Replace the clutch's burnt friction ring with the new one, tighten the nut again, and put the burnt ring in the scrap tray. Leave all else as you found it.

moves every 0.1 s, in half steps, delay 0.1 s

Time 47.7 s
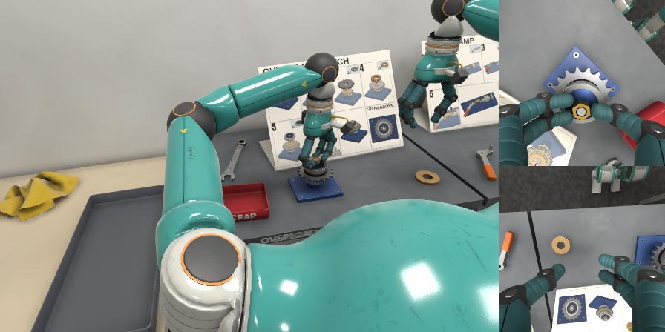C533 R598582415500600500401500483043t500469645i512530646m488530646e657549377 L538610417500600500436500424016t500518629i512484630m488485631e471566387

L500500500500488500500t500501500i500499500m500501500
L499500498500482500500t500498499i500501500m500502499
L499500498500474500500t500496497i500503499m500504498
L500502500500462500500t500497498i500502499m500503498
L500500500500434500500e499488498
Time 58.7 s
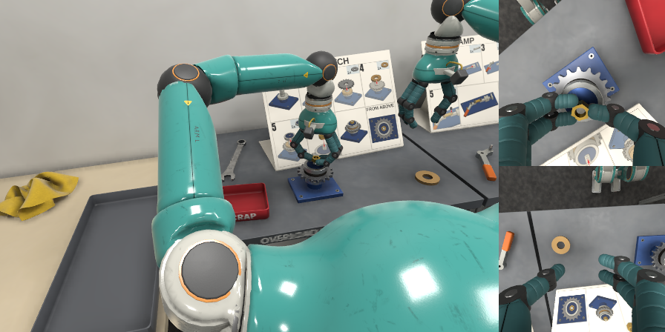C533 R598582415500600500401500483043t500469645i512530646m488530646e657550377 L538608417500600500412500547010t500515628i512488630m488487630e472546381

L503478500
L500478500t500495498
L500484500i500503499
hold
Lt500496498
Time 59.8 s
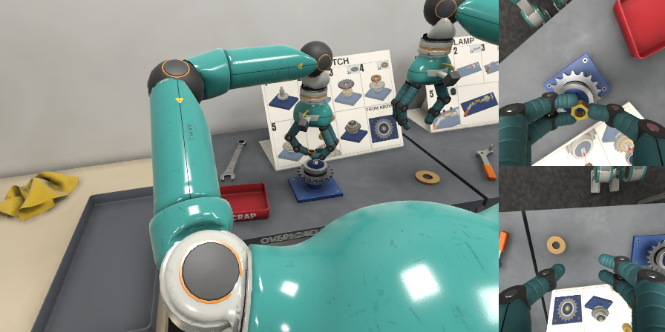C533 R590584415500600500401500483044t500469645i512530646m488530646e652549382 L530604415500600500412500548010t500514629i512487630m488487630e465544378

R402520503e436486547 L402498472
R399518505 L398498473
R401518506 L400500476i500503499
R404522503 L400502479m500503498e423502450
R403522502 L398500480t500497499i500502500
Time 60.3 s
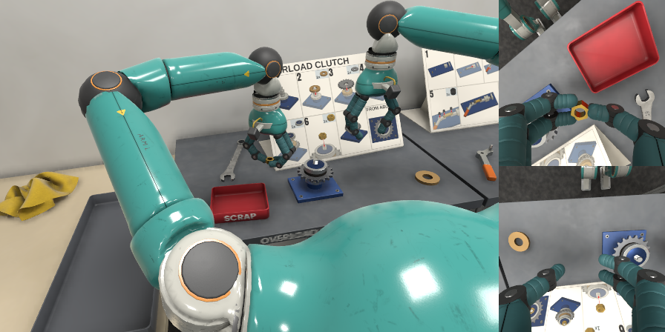C533 R563589416500600500401500483044t500469645i512530646m488530646e632546394 L503604408501600500412500548010t500514628i512487630m488487631e441544366

R404522503 L399498477
R413526504 L400500476i500502499
R427524503e439502517 L404500478
R446526503 L408498479
R462526500 L408496479
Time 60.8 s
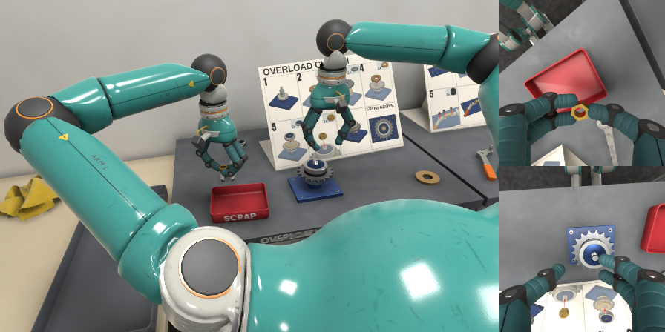C533 R541596417500600500401500483044t500469645i512530646m488530646e614547401 L476603402501600500412501548010t500515629i512487630m488487630e423548349

R473530499 L407496481
R486528499 L405498482e465512435
R494516499 L404496480e469510437
L403494479
L404496480
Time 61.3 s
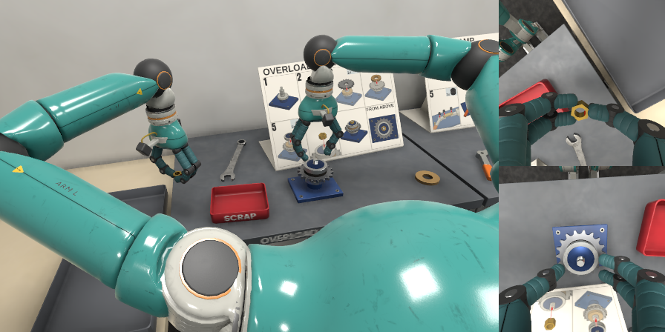C533 R537601417499600500401500483044t500469645i512530646m488530646e610549402 L450602397501600500412501548010t500515629i512487630m488487630e413552332

L411500482
L431500489
L455500493
L479498496
hold
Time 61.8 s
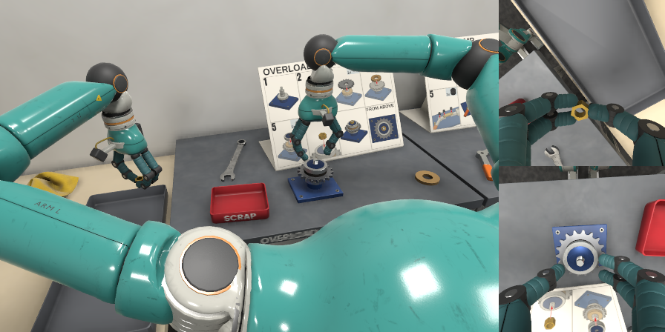C533 R537601417500600500401500483044t500469645i512530646m488530646e611550403 L433602394501600500412501548010t500515629i512487630m488487630e410555323

L500500500
hold
R500502500
R499512498
R500522497
R500526497
R500522500
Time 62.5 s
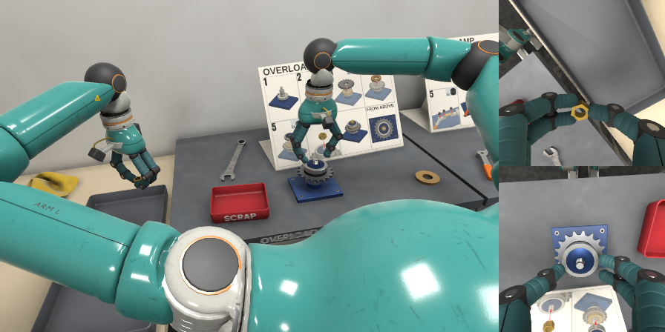C533 R537604417500600500401500483044t500469645i512530646m488530646e611551403 L433602394500600500412500548010t500515629i512487630m488487630e410555324

R501516502
R501512502
hold
hold
Rt500504500i500496500m500496500
Ri500495500m500495500
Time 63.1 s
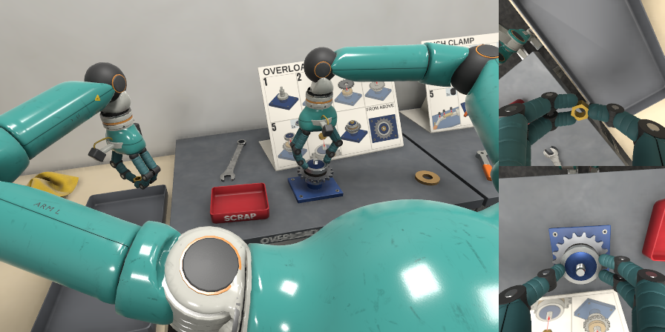C533 R537607417500600500401500483043t500469645i512530646m488530646e611553404 L433602393500600500412500548010t500515629i512487630m488487630e410555324

Rt500505500
Rt500505500i500495500m500495500
Rt500500501i500495500m500495500
Rt500504499i500497499m500497499
Rt500513496i500491497m500491497
Rt500522492i500484495m500484495
Rt500525490i500481494m500481494
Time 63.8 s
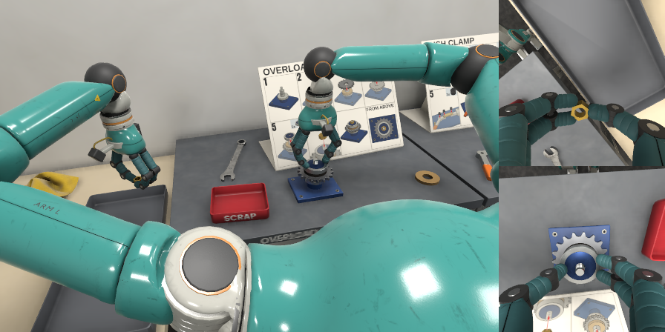C533 R537607417499600500401500483037t500472645i512526647m488526647e611553404 L433602393500600500412500548010t500515629i512487630m488487630e410555324

hold
R500496500
R500488500
R500480500
R502476499
R500470500e499480493
R498466501
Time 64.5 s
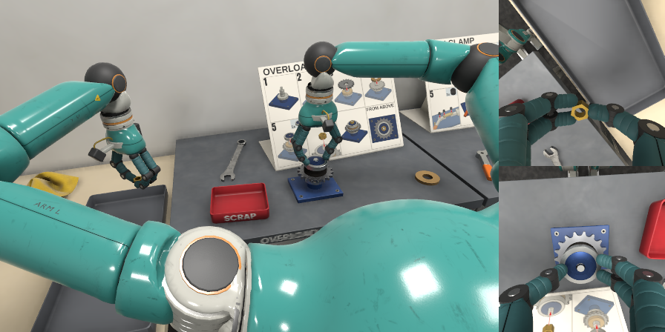C533 R538603417499600500401499483037t500473645i512527647m488527647e611550403 L433602394500600500412500548010t500515629i512487630m488487630e410555323

R497476500
R499492498
hold
hold
R510488500
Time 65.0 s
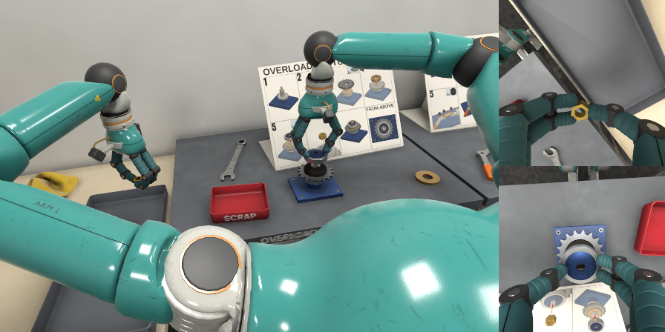C533 R537599417500600500401500483037t500473645i512527647m488527647e610549402 L433602394500600500412500548010t500515629i512487630m488487630e410555323

R523480502
R539482504
R554492503
R558504504
R555516504
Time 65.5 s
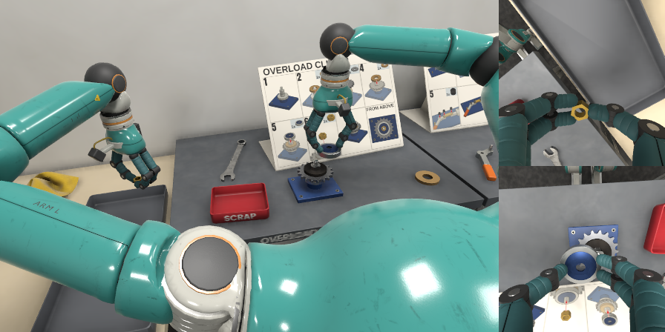C533 R548597418499600500401499483037t500473645i512527647m488527647e621549400 L433602394500600500412500548010t500515629i512487630m488487630e410555323

R557532503e554514487
R558544502e555516486
R554552500e553522485
R549558496e548526486 Le502498499
R539562497e539528491
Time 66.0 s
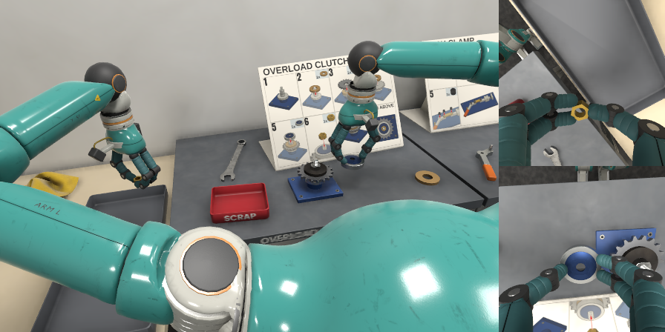C533 R563610418500600500401500483037t500473645i512527647m488527647e635555396 L433602393500600500412500548010t500515629i512487630m488487630e410555323

R528558500e529522494 Lt500496498i500501500
R518554500
R510546500
R502530499
R498516501
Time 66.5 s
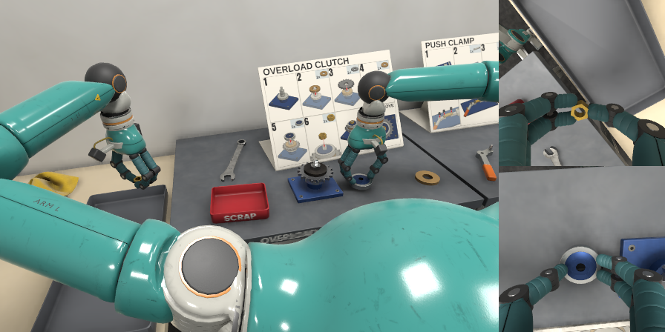C533 R568623417500600500401500483037t500473645i512527647m488527647e640560396 L433602394500600500412500548010t500514629i512487631m488487630e410554323

R498508501
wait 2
Rt500522492i500483495m500483495
R498502501t500512496i500491497m500491497
R498492501t500501499i500500499m500500499
R496480501t500497500i500503500m500503500
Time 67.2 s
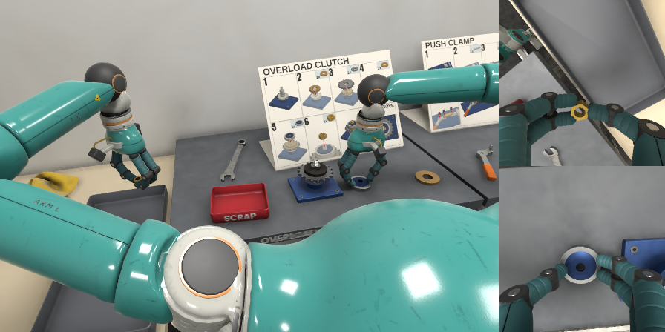C533 R568623418499600500401499483037t500473645i512527647m488527647e639560396 L433602393500600500412500548010t500514629i512487631m488487630e410554323

R488460502t500496500i500503500m500503500
R480444498
R469436497t500498500e470468504
R459434497
R452442498
